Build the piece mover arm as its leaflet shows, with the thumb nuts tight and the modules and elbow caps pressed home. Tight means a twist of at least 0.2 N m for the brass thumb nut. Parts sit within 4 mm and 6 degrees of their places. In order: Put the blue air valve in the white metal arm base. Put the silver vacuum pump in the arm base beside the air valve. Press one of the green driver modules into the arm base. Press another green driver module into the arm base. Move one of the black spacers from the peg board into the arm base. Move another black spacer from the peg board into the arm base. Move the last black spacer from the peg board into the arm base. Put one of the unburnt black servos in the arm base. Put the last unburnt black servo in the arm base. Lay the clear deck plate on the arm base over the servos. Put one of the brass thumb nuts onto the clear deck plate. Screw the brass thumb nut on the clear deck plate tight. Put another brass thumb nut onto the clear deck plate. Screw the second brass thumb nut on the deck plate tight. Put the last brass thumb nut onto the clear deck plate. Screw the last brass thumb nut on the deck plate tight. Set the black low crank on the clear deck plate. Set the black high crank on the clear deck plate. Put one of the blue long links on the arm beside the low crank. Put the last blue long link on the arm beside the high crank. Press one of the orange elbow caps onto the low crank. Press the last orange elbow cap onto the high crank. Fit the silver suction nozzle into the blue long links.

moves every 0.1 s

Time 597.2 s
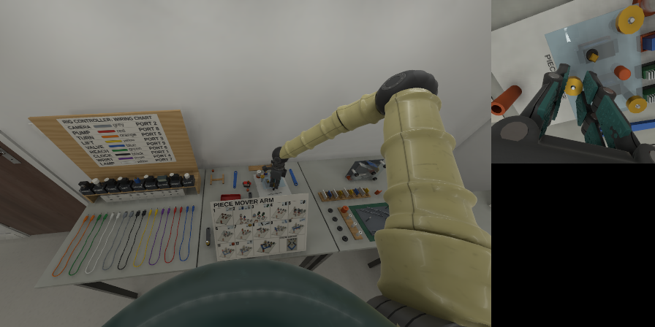C546 R543694399500600500540500592021e603543354 E495545

R500500500500510500500
R500500500500510500500
R500500500500508500500
R499500500500506500500
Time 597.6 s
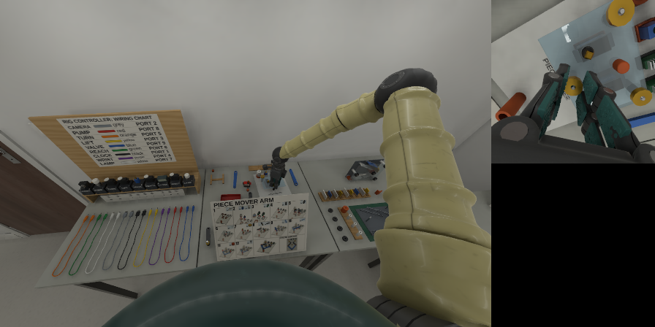C546 R543694399500600500552500585021e601542354 E495545

R499500500500504500500
R499500500500504500500
R499500500500504500500
R499500500500504500500
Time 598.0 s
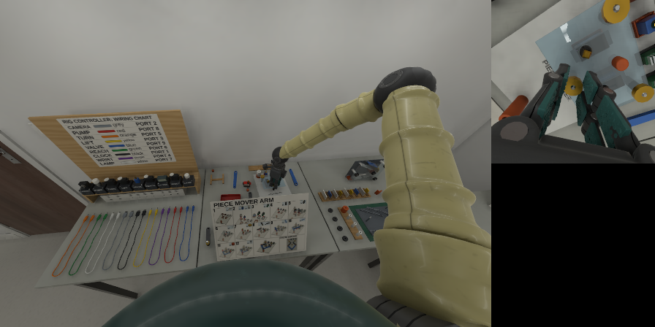C546 R543694399500600500557500582021e600541354 E495545

R499500500500504500500e501501500
R499500500500504500500
R499500500500504500500
R499500500500503500500
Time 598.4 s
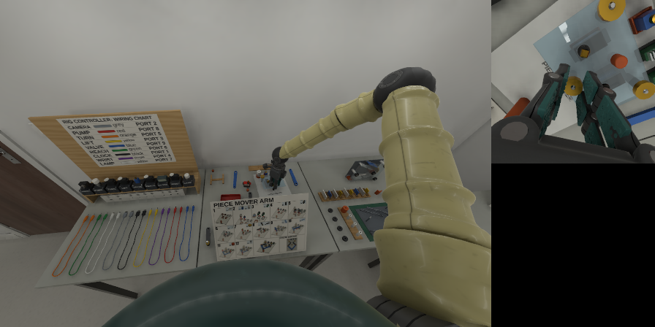C546 R543694399500600500561500579021e600541354 E495545

R499500500500503500500
R499500500500504500500
R499500500500506500500
R499500500500509500500
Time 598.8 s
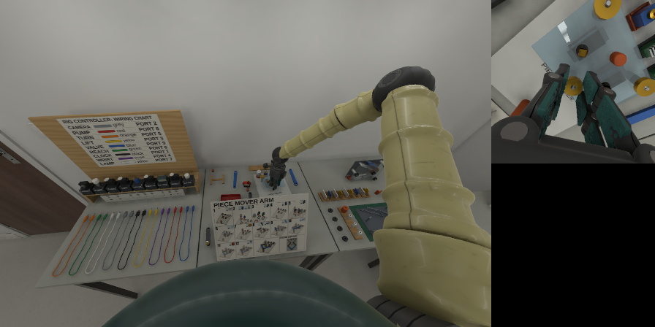C546 R543694399500600500566500575021e599541354 E495545

R499500499500510500500
R500500499500510500500
R500500499500511500500e499499500
R500500499500511500500
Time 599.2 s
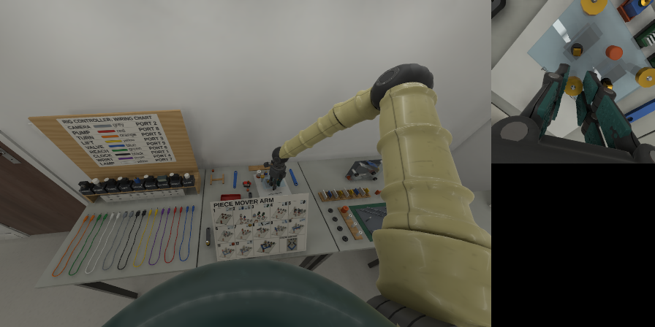C546 R543694399500600500576500565021e598539354 E495545

R500500499500510500500
R500500499500510500500
R499500499500511500500
R499500499500511500500
